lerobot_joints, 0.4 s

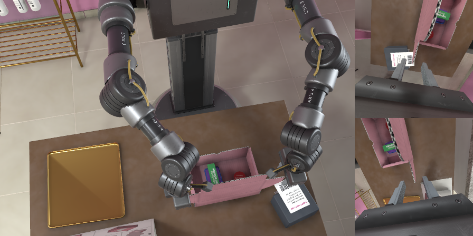R joints 98 9 -125 55 -66 32 -131, 643 -183 1035, -9 9 -99, 100 0 -9, 45. L joints 96 5 -122 52 -68 31 -130, 642 146 1031, -9 -9 -99, -100 1 9, 40. Torso joints 867. Base. Camera 1062 -228 2391, -45 5 -89, 19 98 -4
{"right_j1.pos": 97.6, "right_j2.pos": 8.8, "right_j3.pos": -124.5, "right_j4.pos": 54.5, "right_j5.pos": -65.9, "right_j6.pos": 32.3, "right_j7.pos": -131.0, "right_grip.pos": 41, "left_j1.pos": 96.1, "left_j2.pos": 5.3, "left_j3.pos": -121.8, "left_j4.pos": 52.1, "left_j5.pos": -67.5, "left_j6.pos": 30.8, "left_j7.pos": -130.2, "left_grip.pos": 36, "t1.pos": 866.7, "forward.pos": 0.0, "left.pos": 0.0, "turn_left.pos": 0.0}

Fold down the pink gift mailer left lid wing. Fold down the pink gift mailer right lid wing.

{"right_j1.pos": 97.7, "right_j2.pos": 9.2, "right_j3.pos": -124.2, "right_j4.pos": 55.2, "right_j5.pos": -65.9, "right_j6.pos": 31.8, "right_j7.pos": -130.7, "right_grip.pos": 35, "left_j1.pos": 96.2, "left_j2.pos": 5.7, "left_j3.pos": -121.4, "left_j4.pos": 52.9, "left_j5.pos": -67.5, "left_j6.pos": 30.2, "left_j7.pos": -129.7, "left_grip.pos": 36, "t1.pos": 866.7, "forward.pos": -0.1, "left.pos": 0.0, "turn_left.pos": 0.0}
